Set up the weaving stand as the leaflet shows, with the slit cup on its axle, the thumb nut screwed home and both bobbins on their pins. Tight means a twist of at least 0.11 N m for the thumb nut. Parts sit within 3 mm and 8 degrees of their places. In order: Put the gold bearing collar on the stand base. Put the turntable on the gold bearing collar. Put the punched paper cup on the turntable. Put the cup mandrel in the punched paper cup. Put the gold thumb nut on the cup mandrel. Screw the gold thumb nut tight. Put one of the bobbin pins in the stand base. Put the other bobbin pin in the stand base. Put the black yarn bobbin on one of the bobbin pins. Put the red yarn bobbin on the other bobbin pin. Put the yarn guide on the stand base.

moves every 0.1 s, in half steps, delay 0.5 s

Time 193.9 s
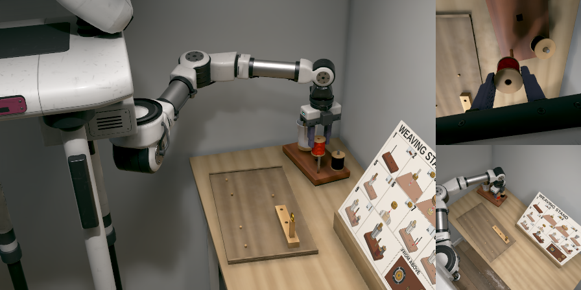C530 R567715623500600500594500535041e477653627

R500500500
R500502500
R500506500
R500510500
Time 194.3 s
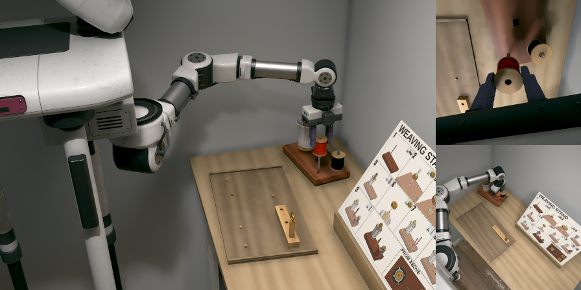C530 R568717625500600500593500536041e478654627

R500512500
R500510500
R500510500
R501510498
R501508498
R500506500
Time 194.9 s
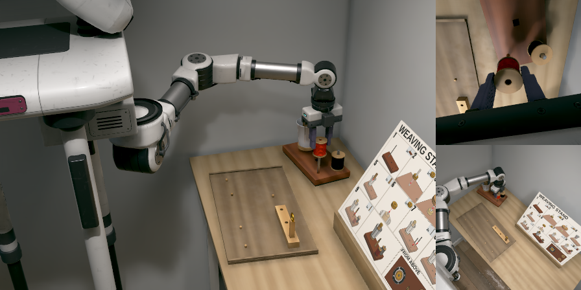C530 R568718625500600500593500536041e478655627

hold
hold
hold
R500504500
